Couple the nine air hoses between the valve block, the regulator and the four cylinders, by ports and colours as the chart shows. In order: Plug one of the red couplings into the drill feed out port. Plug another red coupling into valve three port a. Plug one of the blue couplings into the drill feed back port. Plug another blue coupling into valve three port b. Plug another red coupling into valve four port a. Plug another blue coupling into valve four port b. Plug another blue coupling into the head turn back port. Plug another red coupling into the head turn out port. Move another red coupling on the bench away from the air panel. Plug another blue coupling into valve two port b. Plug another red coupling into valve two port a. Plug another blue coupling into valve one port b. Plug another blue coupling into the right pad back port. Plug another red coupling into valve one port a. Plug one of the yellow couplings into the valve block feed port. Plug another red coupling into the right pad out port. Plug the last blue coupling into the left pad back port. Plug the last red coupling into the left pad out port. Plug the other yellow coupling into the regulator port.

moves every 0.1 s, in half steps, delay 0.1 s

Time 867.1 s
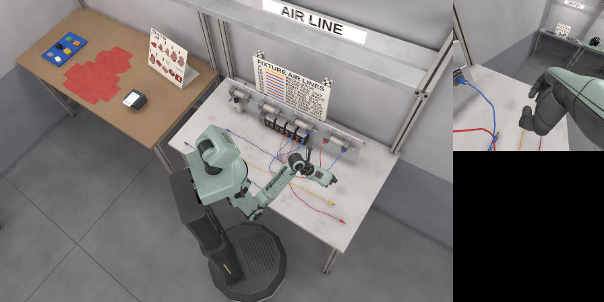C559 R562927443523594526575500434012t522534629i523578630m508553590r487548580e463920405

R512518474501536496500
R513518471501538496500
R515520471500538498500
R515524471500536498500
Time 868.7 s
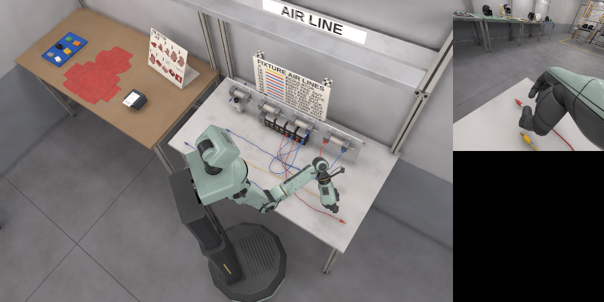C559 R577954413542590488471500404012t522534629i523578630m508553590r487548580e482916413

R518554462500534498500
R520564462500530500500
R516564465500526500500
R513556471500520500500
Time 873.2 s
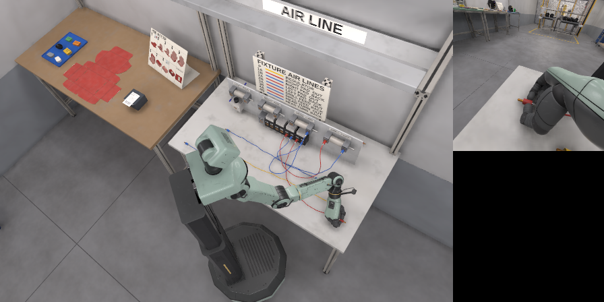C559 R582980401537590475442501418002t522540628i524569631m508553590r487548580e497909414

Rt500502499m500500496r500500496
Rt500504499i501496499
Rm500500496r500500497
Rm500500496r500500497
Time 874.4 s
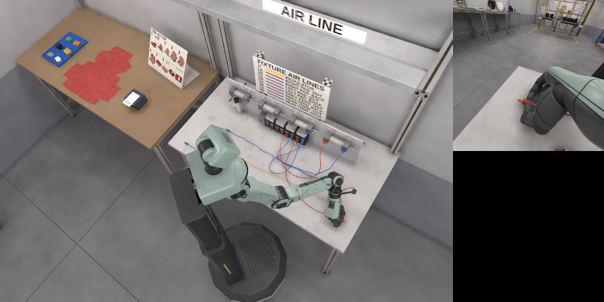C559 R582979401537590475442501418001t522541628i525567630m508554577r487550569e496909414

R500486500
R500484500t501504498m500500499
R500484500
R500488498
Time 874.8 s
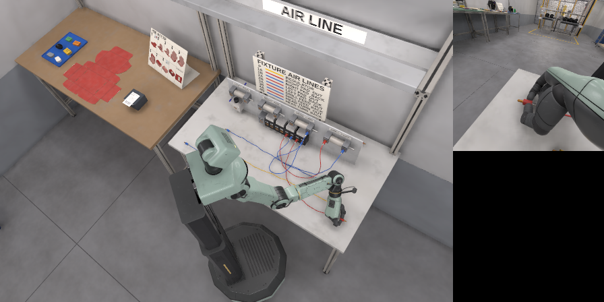C559 R582975401537590475442501418001t522541628i525568630m508554576r487551568e496910414

R500494498
hold
hold
hold
R498490502500498500500
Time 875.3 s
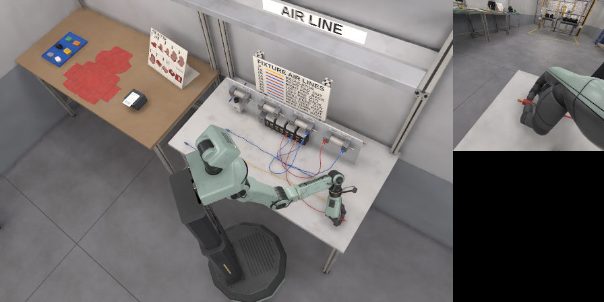C559 R582975401537590475442501418001t523541628i525568630m508554576r487551568e495910414

R497478505500494500500
R495468507502490500500
R493458509504488497500
R491450516504484497500
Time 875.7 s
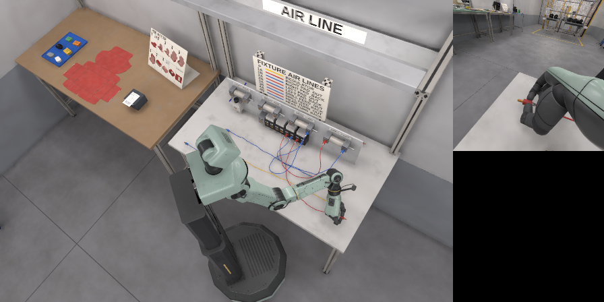C559 R581968402539590479448502415001t523541628i525568630m508554576r487551568e491912412

R485446521504480497500t501505498
R480448526504478497500t501507498i501494497
R477452532506478497500t501508497i501493496
R474458537506478497500t501509496i502492495
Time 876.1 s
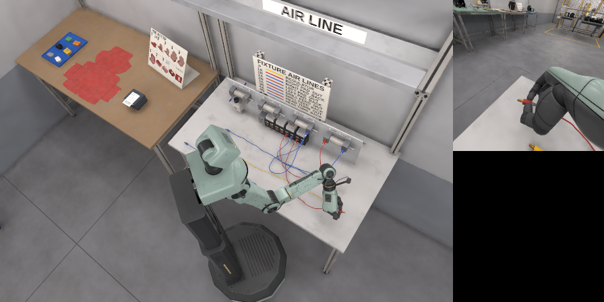C559 R577956409543589489463507407000t523541628i525568630m508554576r487551568e482916411

R472462537504478497500t501509496i502491495
R470464538504480497500t501511495i502490494
R471464542504480497500
R469468542504482497500t502512495i502489495
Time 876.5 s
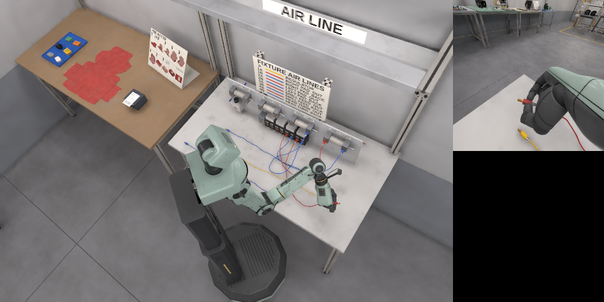C559 R570947418546589499478510403000t522541628i525567630m508554576r487551568e474918410

R467470542504482497500
R467472542504482497500
R467474544506482497500
R467476544506482499500
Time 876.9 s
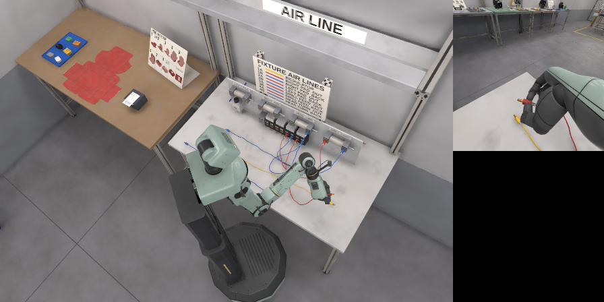C559 R563941428548587508492514401000t523542629i525567631m508554576r487551568e468919409

R465478545504482499500
R465480547504484497500
R465480547504482497500
R465480547504482499500
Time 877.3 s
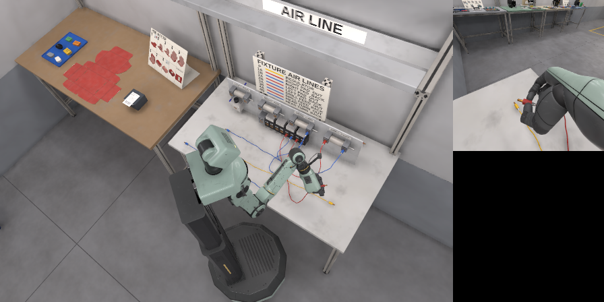C559 R555936439548586517506516401000t523542629i525567631m508554576r487551568e464920408

R465482547506482499500
R465484547506482499500
R466484549504482497500
R466484549504480497500
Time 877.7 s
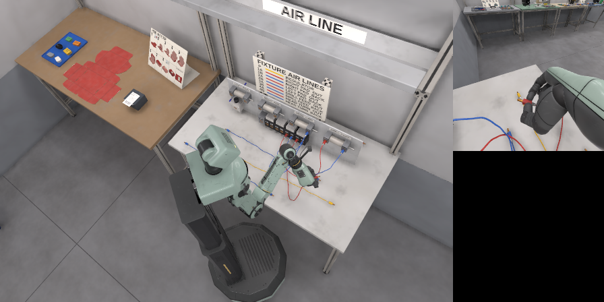C559 R547932450546585526520519404000t523542629i525567631m508554576r487551568e461920408

R468486548506480499500
R468488548504478501500
R468488550502478502500t501510496i501490495r500501500
R466488550502478502500t501508496i501492495
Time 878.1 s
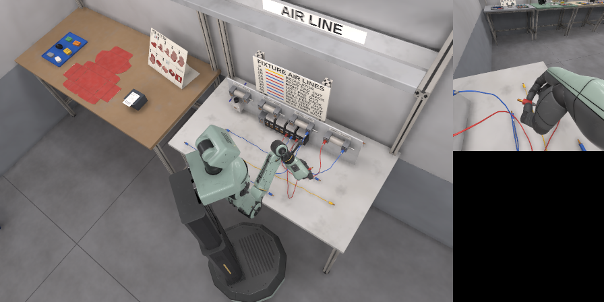C559 R540929462542584535535521409000t523542629i525567631m508554576r487551567e459921409

R466488549502480502500t501507497i501493496
R466488549502480502500t501506497i501494497
R466490550502480502500t501505498i500495498
R466490550502480502500
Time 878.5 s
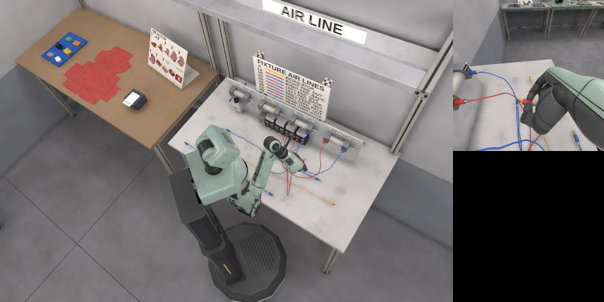C559 R532926473535584542548522415000t523541629i524567631m508554576r487552568e459920411

R466490550500478502500i501495497
R468490552500478502500
R468492552502480502500
R470492552502480500500
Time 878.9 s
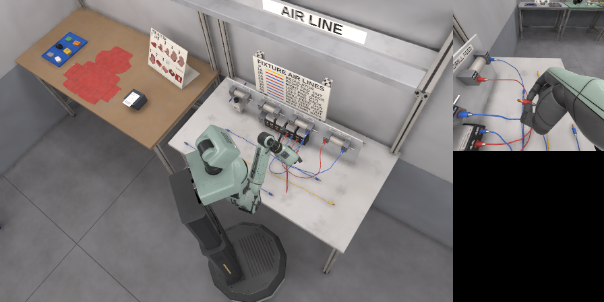C559 R524924485527584547561523424000t523541629i524568631m508554576r487552568e459920414

R472492551502478500500
R473494553502476502500
R475498557502478502500t501506497i501494497
R478500559500484500500
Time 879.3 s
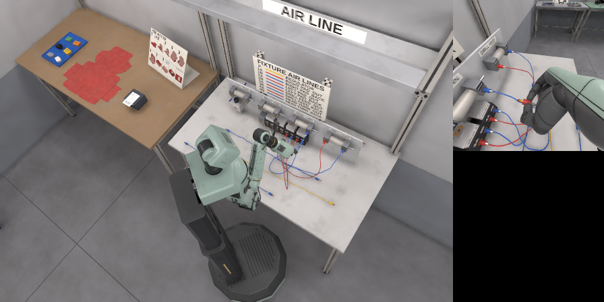C559 R518923498519584552573523435000t523541629i524568631m508554576r487552568e459919419

R480504558498488500500
R484514560496496499500t501505498i501495497
R487524557493502497500t501506498i501494497
R493528556493504497500t501505498i501495497
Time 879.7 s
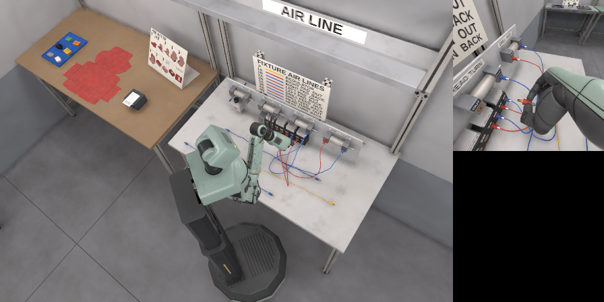C559 R514926511518585549575520437000t523541629i524568631m508554576r487552568e459917427

R498528557493504497500t501507497i501494497
R506528556493504497500t501508496i501493496
R515524554493504497500t502509496i502491496
R522516547t502510496i502490495
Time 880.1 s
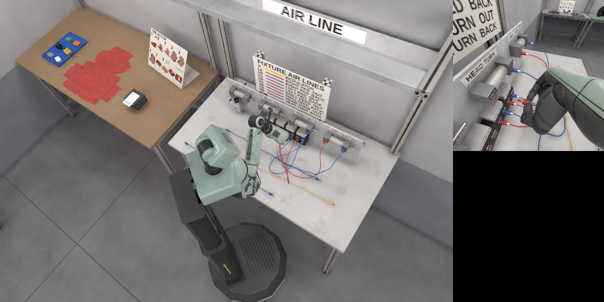C559 R516933523522587543573514434000t523541628i525567631m508554576r487552568e460913438

R525508538t502511495i502489494
R523504527t502512494
R516500520
R508498509t501510495i502491495
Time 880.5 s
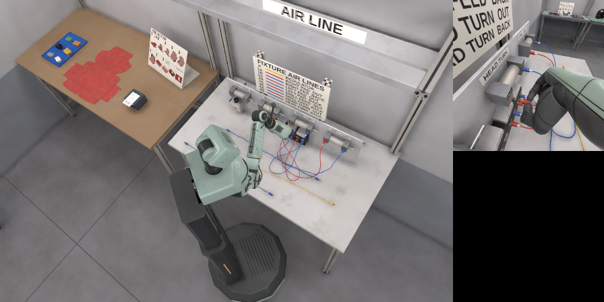C559 R520934530522588543573514433000t523541629i525567631m508554576r487552568e463909444

Rt501506497i501494497
R500500500t501505498i501495498
hold
Ri501495497
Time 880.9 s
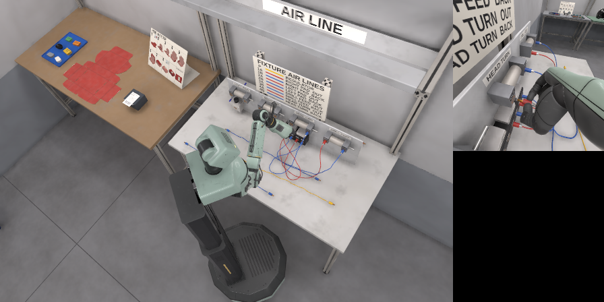C559 R521934530522587543573514434000t523541629i525567631m508554576r487552568e463909444

hold
hold
hold
hold
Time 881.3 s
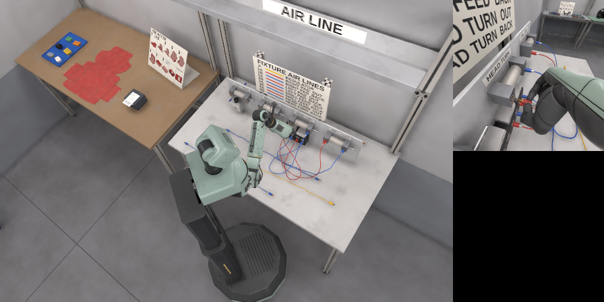C559 R521934530522587543573514434000t523541629i525567631m508554576r487552568e463909444

hold
R500500502500498500500t500507497i501494497
R503500504500496500500
R505498503500494500500t501507497
R505498503500494498500
R503500504
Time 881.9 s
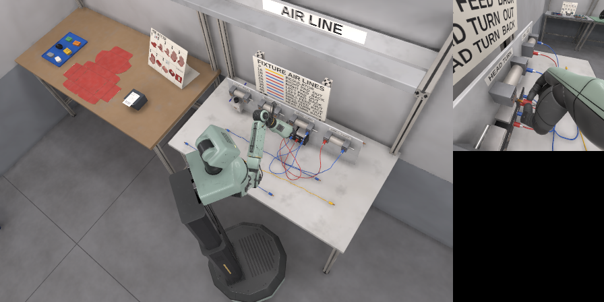C559 R521934531521587544576514436000t523541629i524567631m508554576r487552568e463910444

R503500506502500500500
hold
R502500502
R502500502
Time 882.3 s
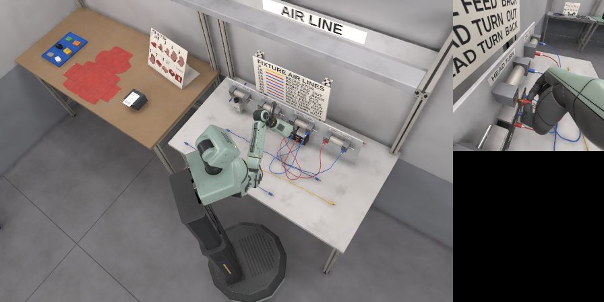C559 R522934532521587545576514437000t523541629i524567631m508554576r487552568e464909444

hold
R502500502
hold
R502500502
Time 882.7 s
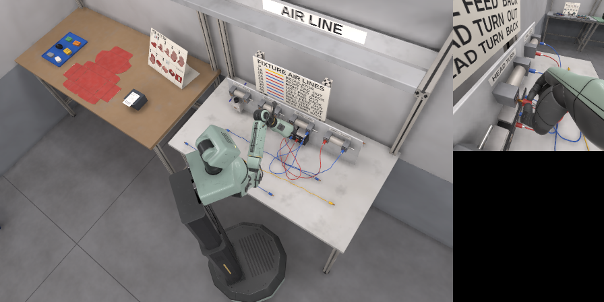C559 R522934533521587545576514437000t523541629i524567631m508554576r487552568e464909445

hold
R500498502
R500498502
R502500502
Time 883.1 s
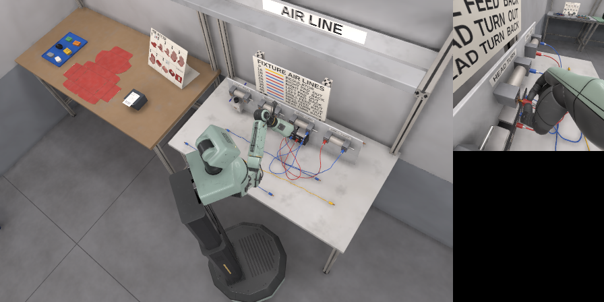C559 R523934533521587545576514437000t523541629i524567631m508554576r487552568e464909445

R503500504
R503500504
Rt501508497i501492496
R503500504t501510496i502491495
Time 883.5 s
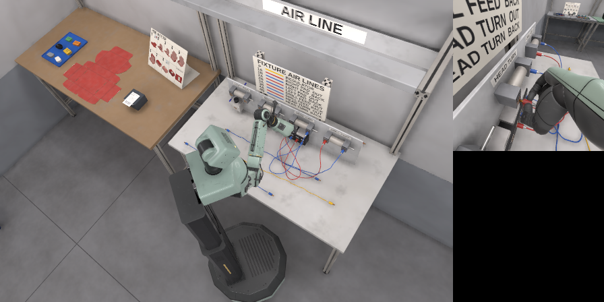C559 R523934533521587545576514437000t523541629i524567631m508554576r487552568e464909445

Rt502511495i502489494
R500500500t502512494i502488493
Rt503514493i503487492
Rt502514493
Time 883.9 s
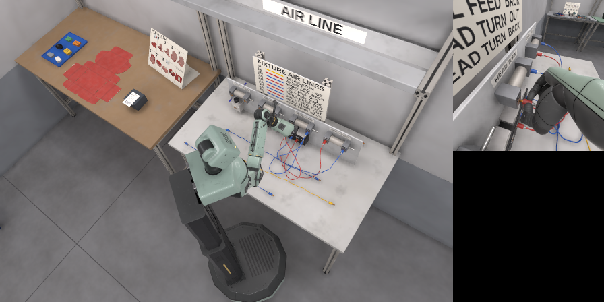C559 R523934533521587545576514437000t523542629i524567631m508554576r487552568e464909445

hold
hold
hold
Rt502515492i499485490
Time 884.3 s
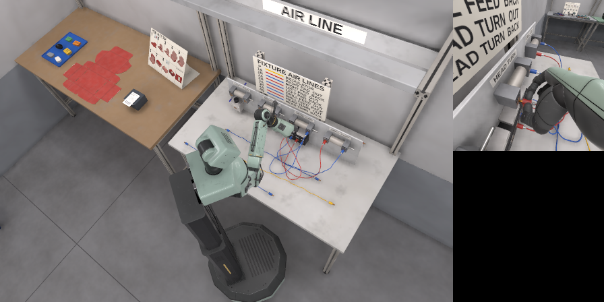C559 R523934533521587545576514436000t523542629i528568631m508554576r487552568e464909445

Rt503522487i501479485
R501500504500498500500t504523486i501477484
R501500504t504524486
Rt504520490i503481488r500500499
R502500502
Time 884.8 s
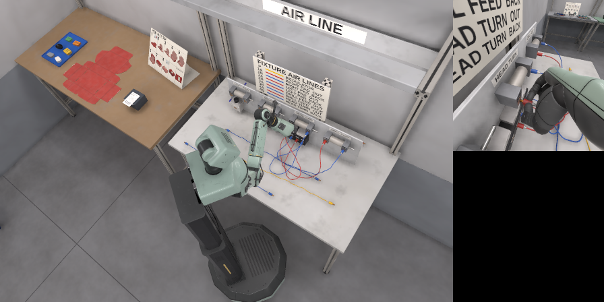C559 R523934534521587545576514437000t522542628i525567631m508554576r487552567e464909446

R503500504t504515492i503485491m500501499
Rt504513493i503487492
R503500504t504516492i503484491
R505500505t503518490i502482488
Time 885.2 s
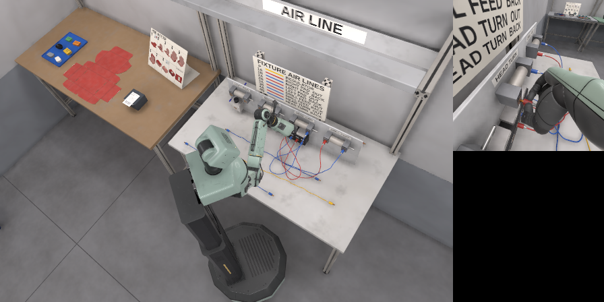C559 R523934533521587545576514437000t523542629i529568632m508555575r487552567e464908446

R504500510t504521489i500479486
R503502508t506523487i503477484m500499501r500500501
R505502507t506524486i505477484
R508502509
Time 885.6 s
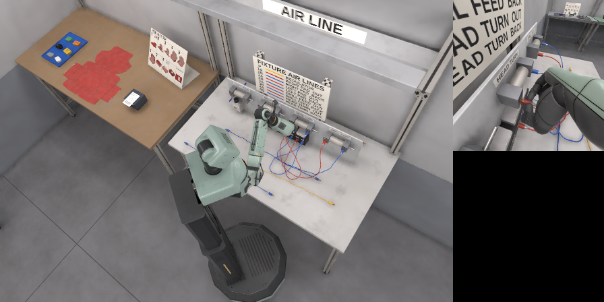C559 R524934534521587545576514437000t522542629i524567631m508554575r487552567e465908446

R508500511
R510502512
R511502514
R511500514
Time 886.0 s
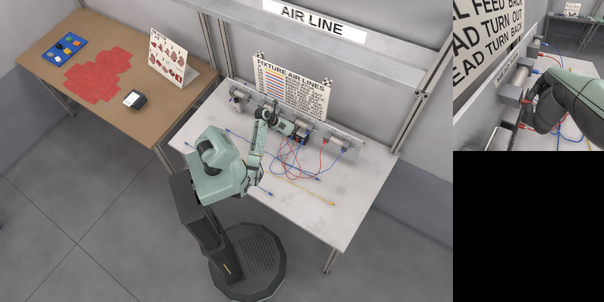C559 R524934535521587545576514437000t521543628i524567631m508554576r487552568e465908447

R513500516
R513502516
R513502516t505524486
R513502516
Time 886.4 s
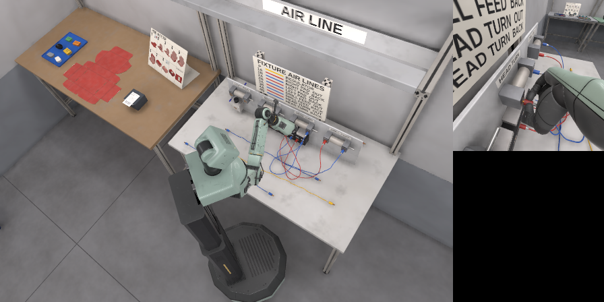C559 R525934536521587545576514437000t521543628i524567631m508554576r487552568e465907448

hold
R513504516
R513504518
R516504520
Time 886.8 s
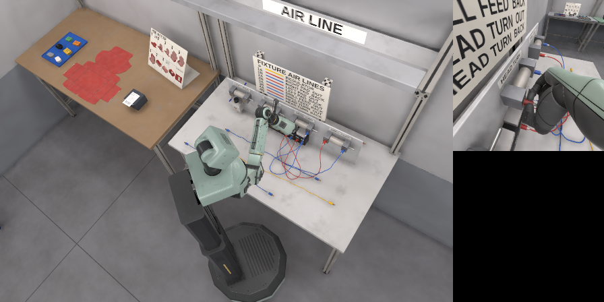C559 R525934536521587545576514437000t520543628i524567631m508554576r487552568e466907449

R516504522
hold
R516504520
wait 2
R510504512
